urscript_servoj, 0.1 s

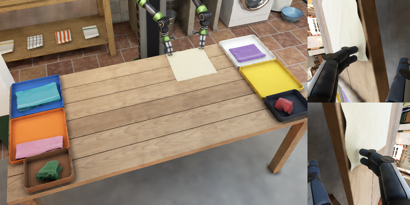R joints -34 -2 64 -8 -52 36, 470 -40 14, 79 3 -61, 61 3 79, 90, tips 0 -97 132, 12 10 147, -12 10 147. L joints 13 -6 68 10 -53 -47, 473 224 13, 70 -37 -61, -54 29 -79, 90, tips 0 97 133, 12 -10 147, -12 -10 146. Torso joints 835. Base. Camera 2092 -697 1393, -64 21 -74, 31 95 0
servoj([-0.5986, -0.0337, 1.1185, -0.1423, -0.9068, 0.6345]) # right
rq_move(74) # right
set_thumb([0.000, -0.097, 0.132]) # right
set_index([0.012, 0.010, 0.147]) # right
set_middle([-0.012, 0.010, 0.147]) # right
servoj([0.2319, -0.1081, 1.1905, 0.1723, -0.9255, -0.8156]) # left
rq_move(74) # left
set_thumb([0.000, 0.097, 0.133]) # left
set_index([0.012, -0.010, 0.147]) # left
set_middle([-0.012, -0.010, 0.146]) # left
set_torso([0.835])
set_base([0.000, 0.000, 0.0000])

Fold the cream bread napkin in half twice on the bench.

servoj([-0.6077, -0.0330, 1.0906, -0.1480, -0.8816, 0.6496]) # right
rq_move(75) # right
set_index([0.012, 0.009, 0.147]) # right
servoj([0.2302, -0.1041, 1.1698, 0.1745, -0.9094, -0.8172]) # left
set_thumb([0.000, 0.097, 0.132]) # left
